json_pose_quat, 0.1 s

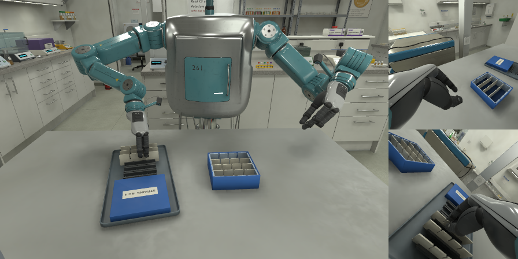R 497 -187 42, 8 3 -100, 94 32 9, 0, tips 15 39 124, 21 52 126, 4 53 125. L 500 299 169, -9 -58 -81, -100 5 7, 5, tips 15 -32 125, 16 -61 126, 6 -43 75. Base. Camera 1146 47 438, -90 -9 -42, -10 99 0
{"right": {"position": [0.497, -0.187, 0.042], "rotation": [0.027, 0.581, 0.812, 0.035], "gripper": 0.000, "thumb": [0.015, 0.039, 0.124], "index": [0.021, 0.052, 0.126], "middle": [0.004, 0.053, 0.125]}, "left": {"position": [0.500, 0.299, 0.169], "rotation": [0.245, 0.664, -0.682, 0.186], "gripper": 0.005, "thumb": [0.015, -0.032, 0.125], "index": [0.016, -0.061, 0.126], "middle": [0.006, -0.043, 0.075]}, "base": [0.000, 0.000, 0.000]}

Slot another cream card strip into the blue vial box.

{"right": {"position": [0.497, -0.187, 0.045], "thumb": [0.015, 0.045, 0.122], "index": [0.021, 0.049, 0.124], "middle": [0.004, 0.051, 0.124]}, "left": {"position": [0.500, 0.297, 0.169], "gripper": 0.006, "thumb": [0.015, -0.032, 0.124], "index": [0.015, -0.061, 0.126], "middle": [0.006, -0.043, 0.074]}}
